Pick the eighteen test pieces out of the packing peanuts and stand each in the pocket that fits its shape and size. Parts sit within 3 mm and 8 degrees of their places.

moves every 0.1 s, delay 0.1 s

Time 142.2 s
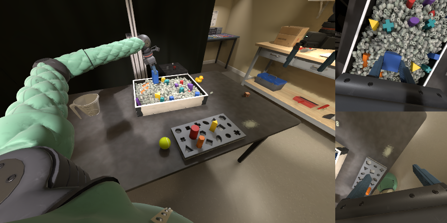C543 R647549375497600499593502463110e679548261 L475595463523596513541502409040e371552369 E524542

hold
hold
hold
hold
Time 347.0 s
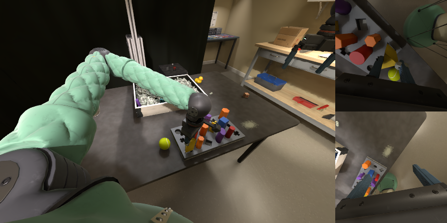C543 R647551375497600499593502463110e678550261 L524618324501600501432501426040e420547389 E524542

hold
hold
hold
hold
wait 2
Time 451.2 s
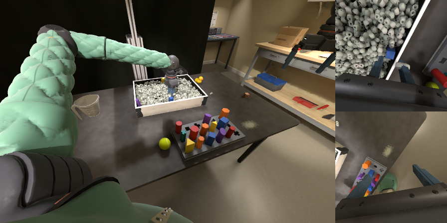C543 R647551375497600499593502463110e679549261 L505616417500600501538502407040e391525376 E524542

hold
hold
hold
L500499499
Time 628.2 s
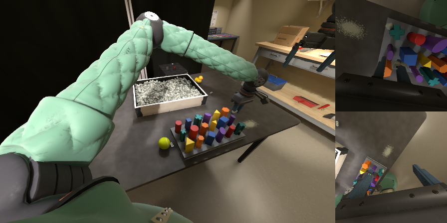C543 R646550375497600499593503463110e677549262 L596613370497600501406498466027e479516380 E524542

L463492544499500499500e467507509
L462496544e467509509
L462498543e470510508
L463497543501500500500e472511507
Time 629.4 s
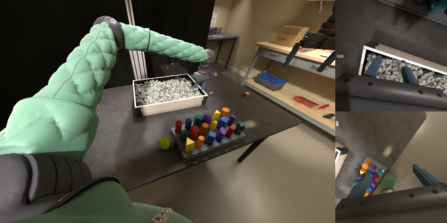C543 R646549374497600499593502463110e678549261 L553609424499600500406499466051e438520386 E524542

L470519537e494524505
L476533529501500499500e499527506
L485542519e507529507
L492544512e512530507
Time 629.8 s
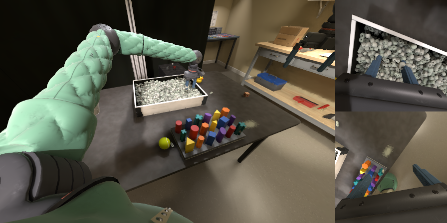C543 R646549375497600499593502463110e678549261 L541617440500600500406500466051e431526387 E524542

L497537507e514528506
L498529505e515523505
L498523504e513521504
L498521505500500499500e513521504
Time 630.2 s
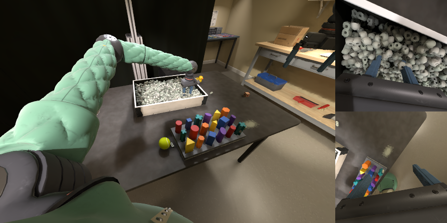C543 R646549374497600499593502463110e678549261 L539633444500600500406500466051e433535388 E524542

L495520510e512519503
L492515516
L491508520
L490502521
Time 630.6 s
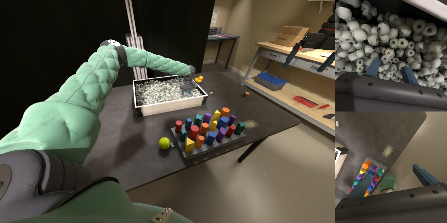C543 R646550374497600499593502463110e678549261 L537642448501600500406501466050e434540389 E524542

L489499523
L489498523
L489498523
L489497522
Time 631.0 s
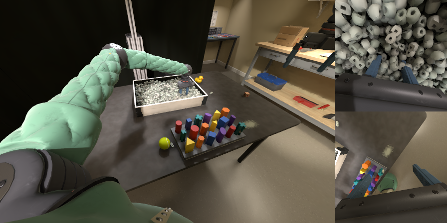C543 R646550374497600499593502463110e678549261 L533643458501600500406501466051e435543390 E524542

L491491519e514507501
L493483515e514501501
L495476510501500499500e510498501
L496474505
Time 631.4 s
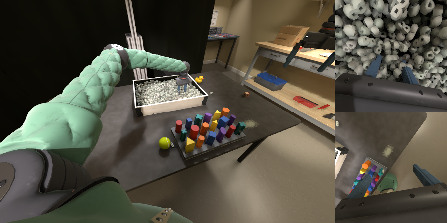C543 R646549374497600499593502463110e678549260 L530639466501600500406501466050e436543389 E524542

L497472503
L498469503500500500540
L498461503500500500540e511489500
L498451504500500500540e511484499
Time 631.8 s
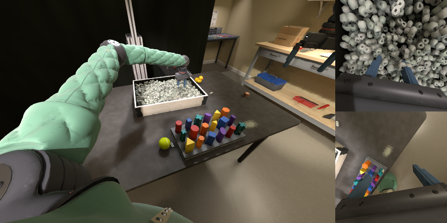C543 R646549374497600499593502463110e678549261 L529629468502600500406502466051e434539389 E524542

L498443504500500500540e510483498
L497447504500500500532e511488499
L497456503e512491500
L497473502e512496500
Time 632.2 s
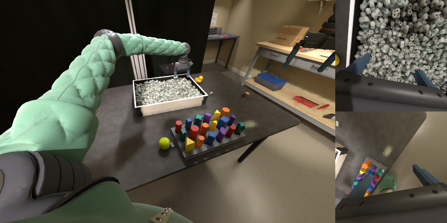C543 R646549374497600499593502463110e678549261 L528607471502600501406502466110e433529387 E524542

L498487501e513503502
hold
hold
hold
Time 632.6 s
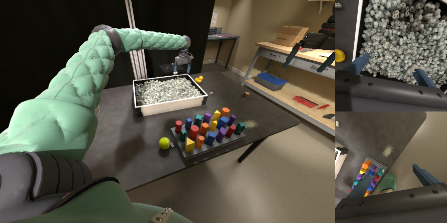C543 R646550374497600499593502463110e678549261 L528600471502600500406502466110e433526387 E524542

hold
hold
L499498499
L499498499
hold
hold
hold
hold
L499498499
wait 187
L507502498500500500460
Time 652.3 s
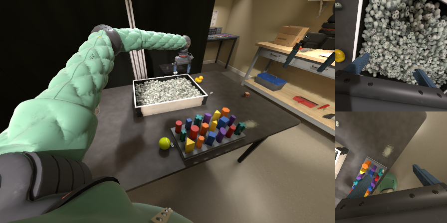C543 R646550374497600499593502463110e678549261 L528600471502600500406502466110e433526387 E524542

L517506498500501500460
L529512498500503500460
L536516497500505500460e547519505
L541518495500506500460e550520503
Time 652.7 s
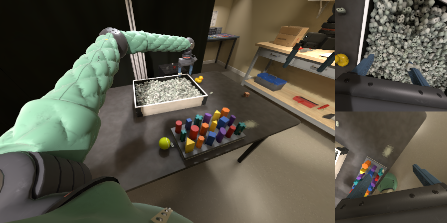C543 R646550374497600499593502463110e678549261 L537604471502600500405502469076e439528388 E524542

L542516494501506500470e551521502
L542517494501505500500e554523501
L539518496500504500500e554525498
L535525496e550530497
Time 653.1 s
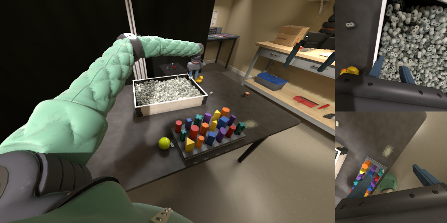C543 R646549374497600499593502463110e678549261 L554612469501600500403501476040e455533388 E524542

L527533496e543534497
L515540497e533536498
L505542499e525535498
L500533501501500499500e519531498
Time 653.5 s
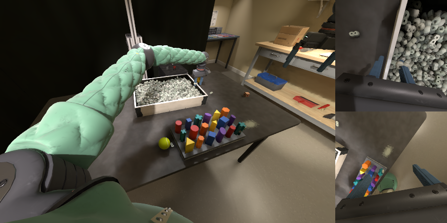C543 R646550374497600499593502463110e678549261 L564627468501600499403501478040e468542388 E524542

L501521502e521526497
L503510505e527524496
L505500508e532519495
L502498510
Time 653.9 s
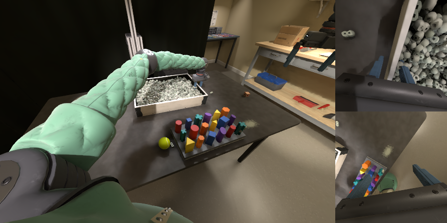C543 R646549374497600499593502463110e678548261 L566635470502600500403502478040e471548387 E524542

L499498511
L495498511
L494497511
L494498511
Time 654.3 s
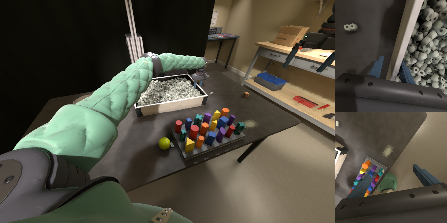C543 R646550374497600499593502463110e678549261 L566635475502600500403502478040e476552387 E524542

L495499512
L495499511
L494498511
L494498510
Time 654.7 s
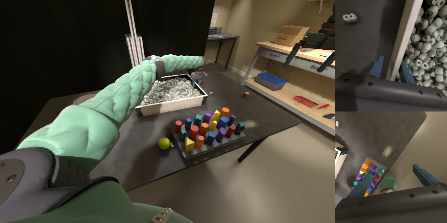C543 R646550374497600499593502463110e678549261 L564636480502600500403502478040e480555386 E524542

L494498509500500500500
L491498508
L489498506
L486497504
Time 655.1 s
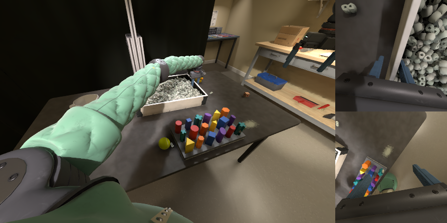C543 R646550374497600499593502463110e678549261 L562635485502600499403502478040e486558384 E524542

L487494502
L490483500
L495472498
L496461497
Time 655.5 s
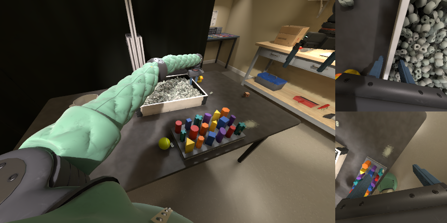C543 R646550374497600499593502463110e678549260 L559631487502600500403502478040e484557384 E524542

Re496503507 L495455497500500500540e517487495
L486456495500500500540
L477459492500500500540
L467465490500500500540
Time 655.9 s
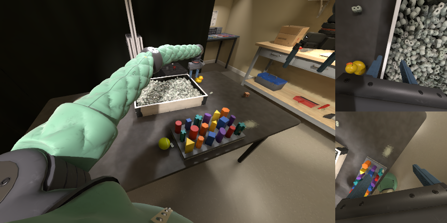C543 R646550374497600499593503463110e677549261 L555615486502600500403501478058e477546386 E524542

L465469488500500500540e468482503
L463471488500500500522
L464471488
L470477490
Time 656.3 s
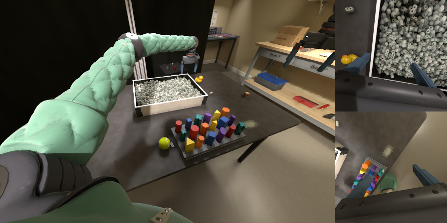C543 R646549374497600499593502463110e678549261 L542602482501600501402502478110e457533388 E524542

L479485492
L488492496
hold
hold
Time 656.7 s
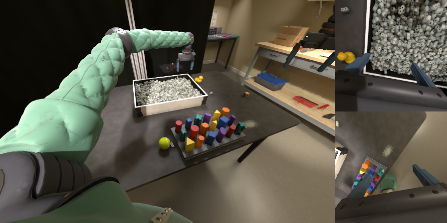C543 R646549374497600499593502463110e678549261 L535597480502600500402502478110e445528388 E524542

hold
hold
hold
hold
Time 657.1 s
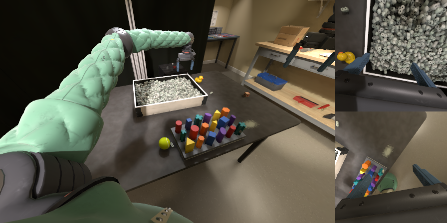C543 R646549374497600499593502463110e678549261 L535597480501600500402501478110e445528388 E524542

hold
hold
hold
hold
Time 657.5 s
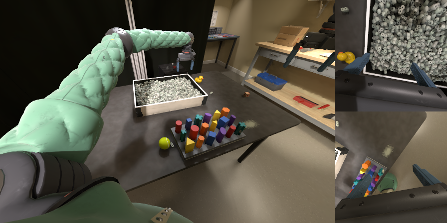C543 R646549374497600499593502463110e678549261 L535597480501600500402501478110e445528388 E524542

hold
hold
hold
hold
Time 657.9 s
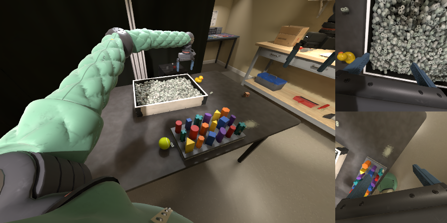C543 R646549374497600499593502463110e678549261 L535597480501600500402501478110e445528388 E524542

done
